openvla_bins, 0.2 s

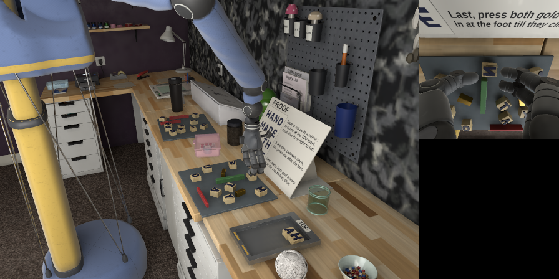R 170 122 1336, 4 91 41, 27 39 -88, 40, tips 0 -32 159, 15 31 160, -15 31 161. Base. Camera 1460, -4 -91 -41

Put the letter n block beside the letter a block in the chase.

129 138 132 128 126 127 68 128 128 128 128 128 128 128 128 128 128 128 128
